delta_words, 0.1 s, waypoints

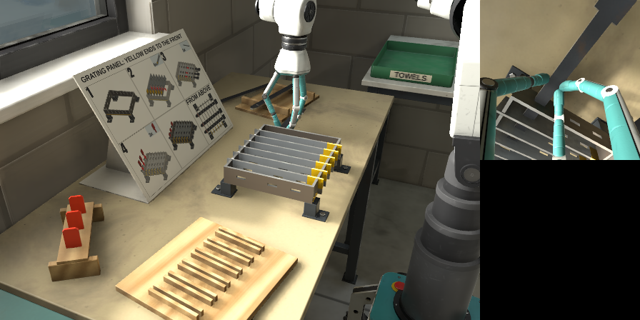R 125 511 1073, -2 100 -6, 94 0 -33, 11, tips 0 -23 199, 1 3 199, -8 3 197. Base. Camera 569, 0 49 87, 100 0 0

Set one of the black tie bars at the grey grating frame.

R up 1 near 1 tipaway 0t500526491i491479492m510485493
